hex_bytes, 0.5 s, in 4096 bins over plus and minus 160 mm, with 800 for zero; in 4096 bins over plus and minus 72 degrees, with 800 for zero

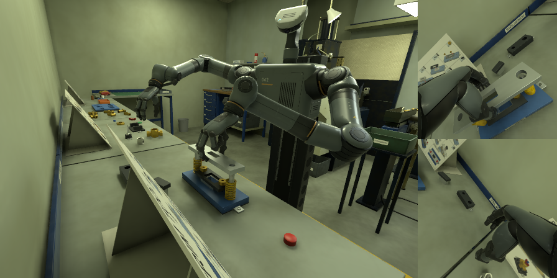R -272 195 931, -1 100 -1, -53 -1 -85, 62, tips 16 7 124, 27 86 125, 6 86 125, -13 40 67. L 19 244 600, 1 100 0, 84 0 55, 48, tips 16 -15 123, 26 -79 125, 6 -79 124, -14 -43 56. Base. Camera 1232, 1 31 95, 100 -2 0

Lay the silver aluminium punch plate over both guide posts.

80080080080080080059C800800800800800800800800800800800800804802866800800800A87800800800800800800800800800800800800800800800
